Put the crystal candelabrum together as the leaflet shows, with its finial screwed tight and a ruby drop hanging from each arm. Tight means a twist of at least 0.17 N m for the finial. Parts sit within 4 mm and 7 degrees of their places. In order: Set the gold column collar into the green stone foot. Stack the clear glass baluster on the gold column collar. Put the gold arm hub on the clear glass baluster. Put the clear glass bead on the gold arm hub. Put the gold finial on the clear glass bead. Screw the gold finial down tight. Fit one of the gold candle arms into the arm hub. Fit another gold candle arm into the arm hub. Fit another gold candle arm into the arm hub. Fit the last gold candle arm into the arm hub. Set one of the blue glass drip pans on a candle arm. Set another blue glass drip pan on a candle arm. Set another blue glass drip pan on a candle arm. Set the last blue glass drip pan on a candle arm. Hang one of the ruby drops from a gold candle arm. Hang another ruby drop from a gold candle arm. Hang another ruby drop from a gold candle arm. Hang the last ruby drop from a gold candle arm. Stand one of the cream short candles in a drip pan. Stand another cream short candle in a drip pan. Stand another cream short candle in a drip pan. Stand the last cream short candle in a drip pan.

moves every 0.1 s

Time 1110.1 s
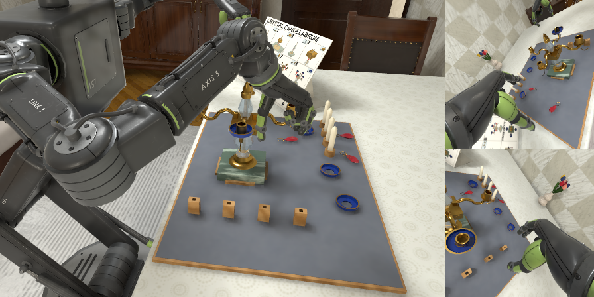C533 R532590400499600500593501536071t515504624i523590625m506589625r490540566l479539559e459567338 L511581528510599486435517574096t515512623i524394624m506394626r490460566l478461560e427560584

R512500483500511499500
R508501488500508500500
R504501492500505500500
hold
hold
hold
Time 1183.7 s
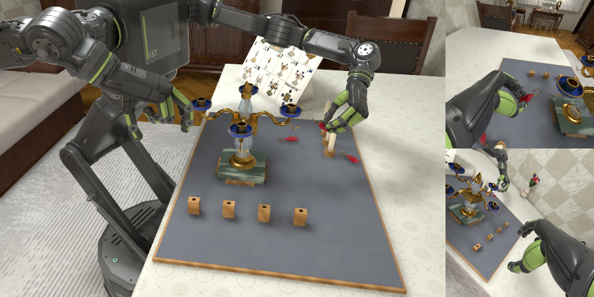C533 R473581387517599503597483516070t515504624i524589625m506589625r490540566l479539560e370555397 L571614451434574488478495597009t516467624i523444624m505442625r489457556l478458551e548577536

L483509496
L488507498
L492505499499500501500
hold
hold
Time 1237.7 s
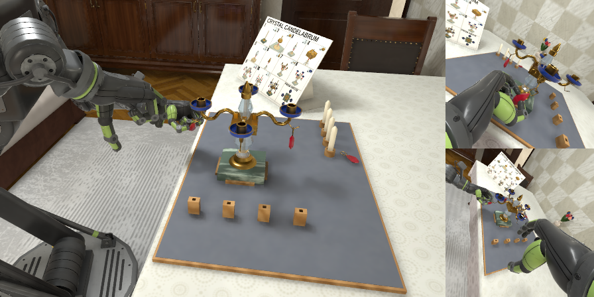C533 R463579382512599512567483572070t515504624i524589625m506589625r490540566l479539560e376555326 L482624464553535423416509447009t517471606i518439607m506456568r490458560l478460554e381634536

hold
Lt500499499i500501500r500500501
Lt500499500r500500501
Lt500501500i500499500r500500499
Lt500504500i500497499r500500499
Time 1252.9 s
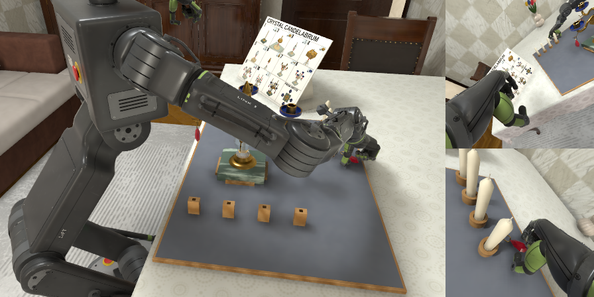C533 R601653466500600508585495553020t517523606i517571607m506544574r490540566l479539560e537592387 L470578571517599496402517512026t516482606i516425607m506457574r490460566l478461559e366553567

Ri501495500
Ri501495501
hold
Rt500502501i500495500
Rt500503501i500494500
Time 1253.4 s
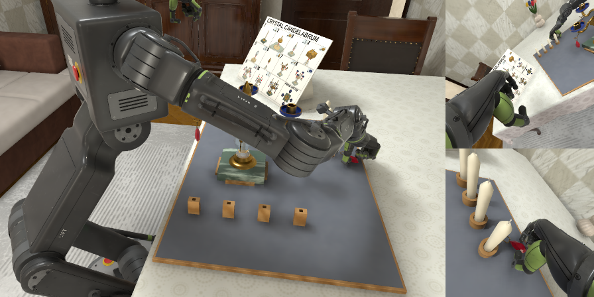C533 R602653466501600508585495553011t517527606i518563608m506544574r490540566l479539560e537592387 L470578571517599496402517512026t516482606i516425607m506457574r490460566l478461559e366553567

Ri500495500
Rt501501499i501498498
Rt501503498i501497497m500500497r500500497l500500497
Rl501500497
Rt500503499i500495498m500500497r500500497
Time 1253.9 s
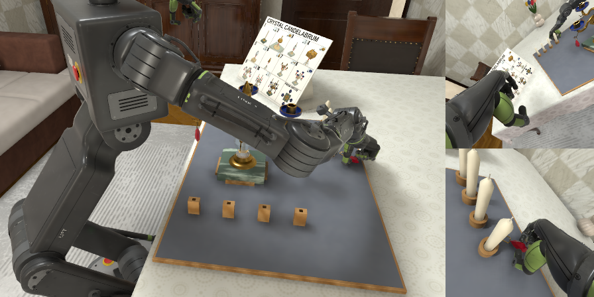C533 R602653466501600508585495553009t517529606i518562608m506544572r490540564l479539557e537593387 L470579571517599496402517512026t516482606i516425607m506457574r490460566l478461559e365553567

Rm500500497r500500497l501501498
hold
Rm500500497r500500497l500500498
Rm500500497r500500497l500500498
hold
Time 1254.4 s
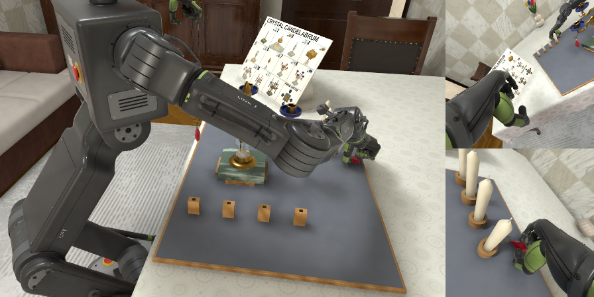C533 R602653466501600508585495553008t517531606i518562608m506544567r490540560l479540554e537592387 L470579571516599496402517512026t516482606i516425607m506457574r490460566l478461559e366553567

Rm500500497r500501498l500501498
hold
hold
Rm500501500r500502499
hold
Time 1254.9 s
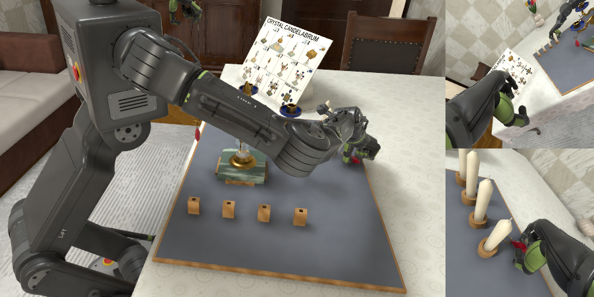C533 R602653466501600508585495553008t518531606i518562608m506544564r490541558l479541552e537592387 L470579571516599496402516512026t516482606i516425607m506457574r490460566l478461559e366553567

hold
hold
hold
R499502499
R500500499
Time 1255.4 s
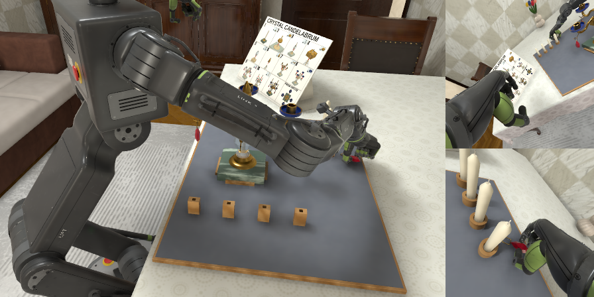C533 R602652466501600508585495553008t518531606i518561607m506545565r490543557l479541552e537592387 L470578571517598497402517512026t516482606i516425607m506457574r490460566l478461559e366553567

R498499499
R499492500
R500490500
R500491500
R500493499
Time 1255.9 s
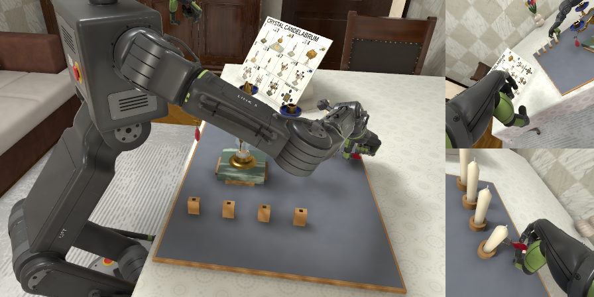C533 R601649466501600508585495553007t518531606i518561607m506545565r490543557l479541552e537591386 L470579571516599496402517512026t516482606i516425607m506457574r490460566l478461559e365553567

R500496499
R500498499
hold
hold
hold
R499498499
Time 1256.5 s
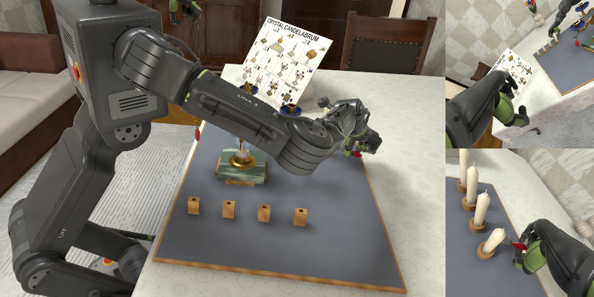C533 R602648466501600508585495553007t518531606i518561607m506545565r490543557l479541552e538590386 L470579571516599496402517512026t516482606i516425607m506457574r490460566l478461559e365553567

R499495499
R500490498
R500486497
R500483496
R500481496
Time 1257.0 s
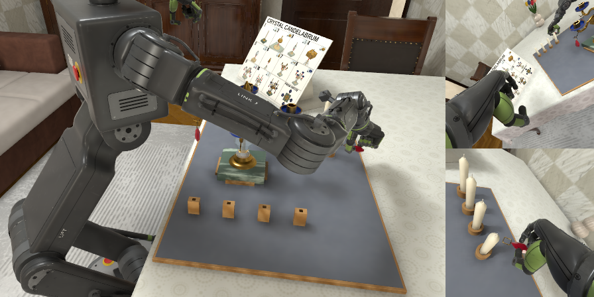C533 R602642465501600508585495553007t518531606i518561607m506545565r490543557l479541552e538588384 L470579571516599496402517512026t516482606i516425607m506457574r490460566l478461559e365553567

R500480496
R501479497
R501481497e503487496
R500485497
R499489498
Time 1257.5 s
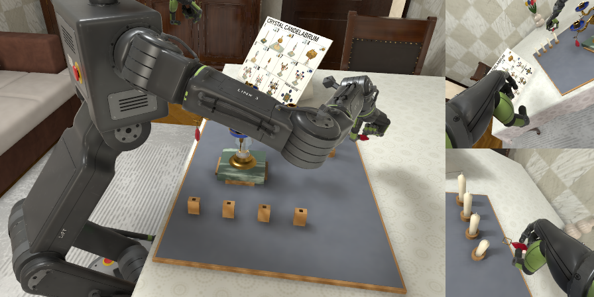C533 R602631463501600508585495553007t518531606i518561607m506545565r490543557l479541552e539583382 L470579571516599496402517512026t516482606i516425607m506457574r490460566l478461559e365553567

R499493499
R500497499
hold
hold
hold
B500501498
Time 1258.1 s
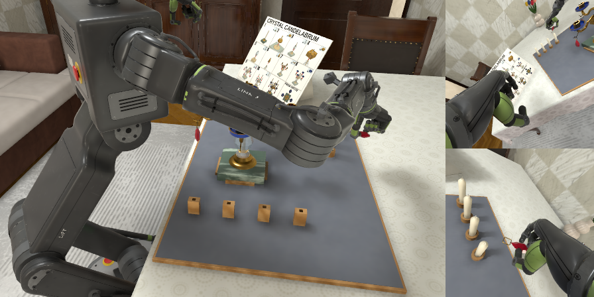C533 R602629463501600508585495553007t518531606i518561607m506545565r490543557l479541552e539583381 L470579571516599496402517512026t516482606i516425607m506457574r490460566l478461559e365553567

B499503490
R499500499 B497506479
B495509468
B493512458
B492514449
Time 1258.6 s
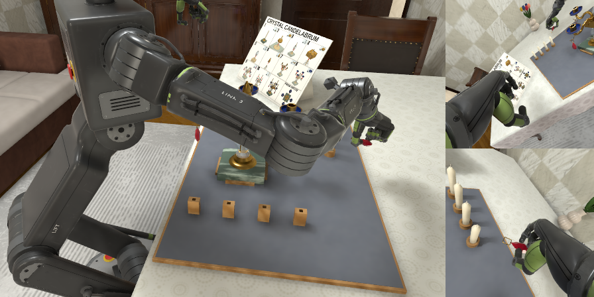C533 R599629450501600508589495545007t518531606i518561607m506545565r490543557l479541552e529582374 L478579569516599495404517521026t516482606i516425607m506457574r490460566l478461559e373553575

B492517441
B491519434
B490520428
B490521424
B490523422
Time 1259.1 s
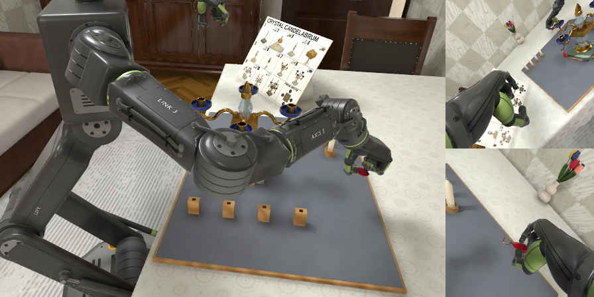C533 R584629414503600508598495521007t518531606i518561607m506545565r490543557l479541552e497582359 L496579560514599491412517544026t516482606i516425607m506457574r490460566l478461559e397553592

B489523421
B489522421
B490522423
B490521427
B490519433
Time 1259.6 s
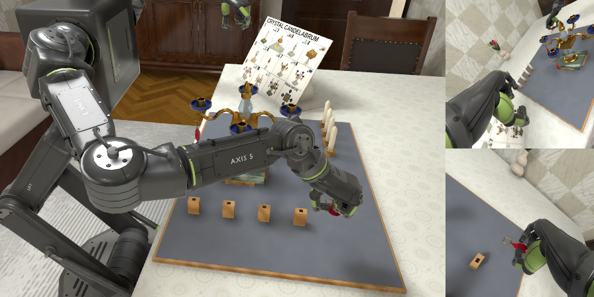C533 R557627380506600506600495492007t518531606i518561607m506545565r490543557l479541552e458582352 L515577545511599487428517568026t516482606i516425607m506457574r490460566l478461559e429553604

B491517439
B493515447
B494513456
Rt499501499i501497499 B495510466
B497506476
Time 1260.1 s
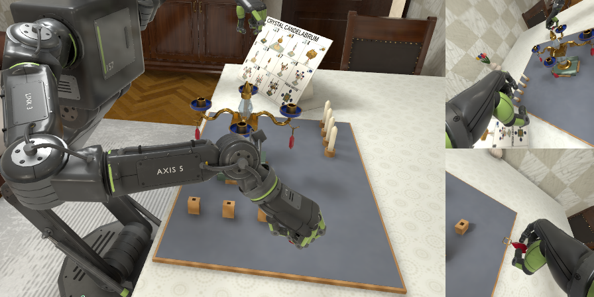C533 R534627363507600505596495474007t517531606i518560607m506545565r490543557l479541552e432582353 L524578533508599485442517580026t516482606i516425607m506457574r490460566l478461559e451553607

B498503488
Rt499503499i500495499
hold
hold
hold
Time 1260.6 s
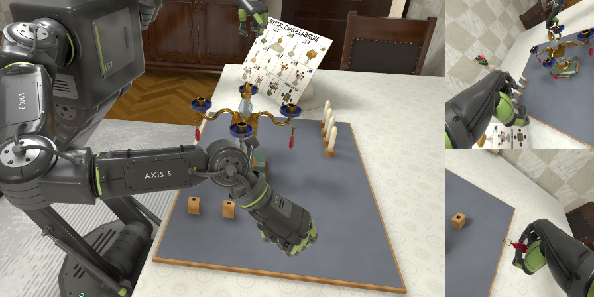C533 R532629361507600505596495472006t516532606i518560609m506545565r490543557l479541552e429583354 L525579531508599485444517581026t516482606i516425607m506457574r490460566l478461559e453553607

R498500502502499500500
R497499504504499500500
R496498507507498500500
R495497510510496499500
R493497513513495499500
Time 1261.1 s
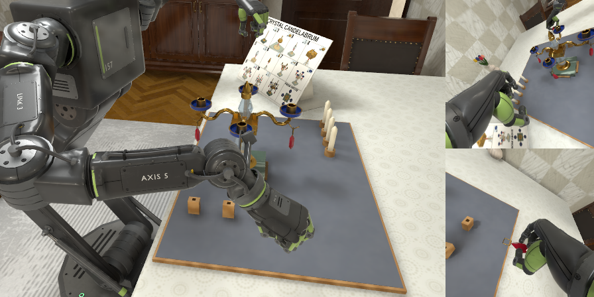C533 R531628365507599515597497475006t516532606i518560609m506545565r490543557l479541552e427583353 L525579531508599485444517581026t516482606i516425607m506457574r490460566l478461559e453553607

R492497515515495500500
R492497517515494500500
R492496516515494499500
R492496515516495499500
R493497515516495500500
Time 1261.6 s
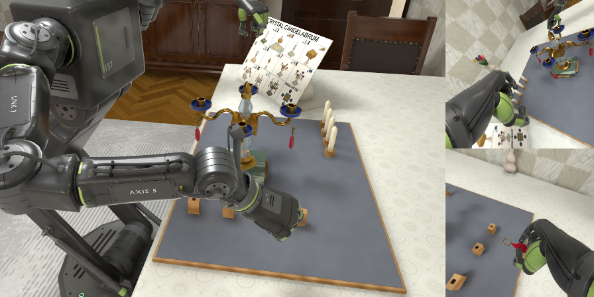C533 R527626374505590542599502485006t516532606i518560609m506545565r490543557l479541552e424584353 L525579531508599485444517581026t516482606i516425607m506457574r490460566l478461559e453553607

R493497516516494500500
R493497517516494500500
R492497516515495500500
R492497517515495499500
R492496517515494499500
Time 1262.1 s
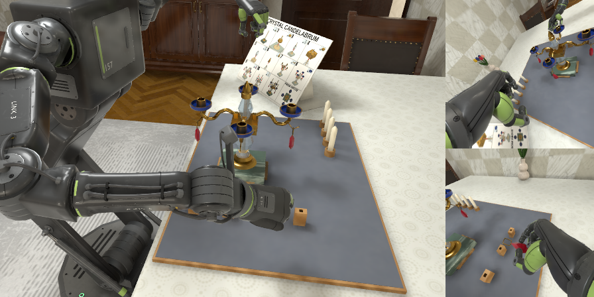C533 R523623384500575566600504496006t516532606i518560609m506545565r490543557l479541552e422589354 L525579531508599485444517581026t516482606i516425607m506457574r490460566l478461559e453553607

R491496518515494499500
R490496520514495500500
R488497521514495500500
R487497523513495500500e494505501
R487498525513496500500
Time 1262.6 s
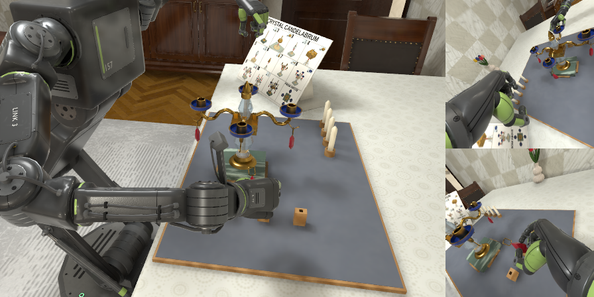C533 R517620397493555583600503507006t516532606i518560609m506545565r490543557l479541552e421594356 L525579531508599485444517581026t516482606i516425607m506457574r490460566l478461559e453553607

R488500524512496500500
R489501524510496499500
R492502522507497499500
R494503519505498500500
R496503513503499500500
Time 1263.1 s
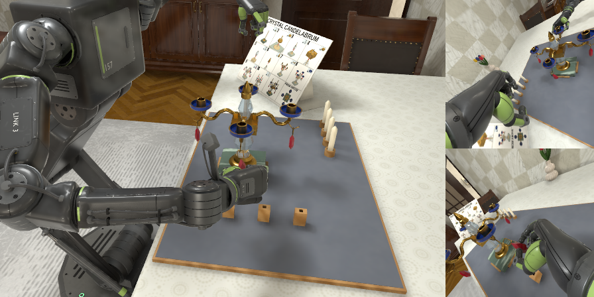C533 R513618409488541590599500513006t516532606i518560609m506545565r490543557l479541552e419599358 L525577531508599485444517581026t516482606i516425607m506457574r490460566l478461559e453553607

R497510508502500500500
hold
hold
hold
Rt501502498i501495497
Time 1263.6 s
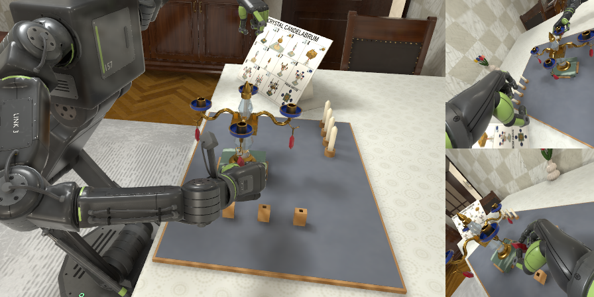C533 R512618411488539591599500513006t516532606i518560609m506545565r490543557l479541552e418600358 L525577531508599485444517581026t516482606i516425607m506457574r490460566l478461559e453553607

hold
R499509500
R499511500
R498512500
R498511500
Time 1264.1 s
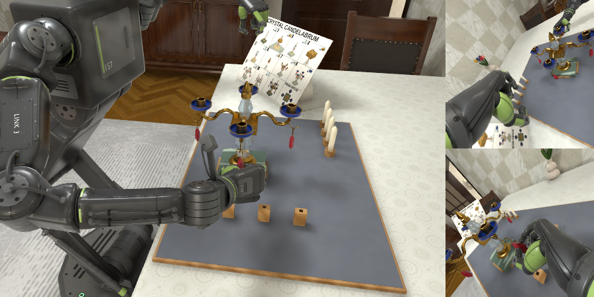C533 R512620411488539591599500513006t517532606i518560608m506545565r490543557l479541552e418600359 L525578531508599485444517581026t516482606i516425607m506457574r490460566l478461559e453553607

R499509500
hold
hold
R499507501
R499507502
R499508503
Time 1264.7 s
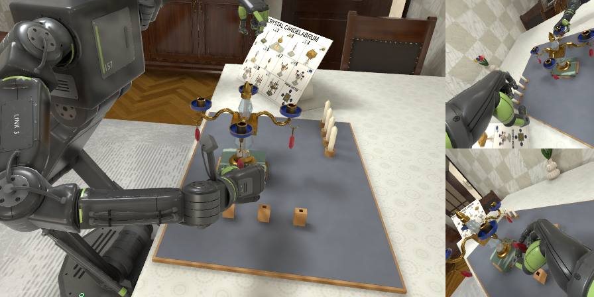C533 R512620412488539591599500513006t517532606i518560608m506545565r490543557l479541552e418601359 L525578531508599485444517581026t516482606i516425607m506457574r490460566l478461559e453553607

R499508504
R500509505
R500510505
R500510504
R500509503
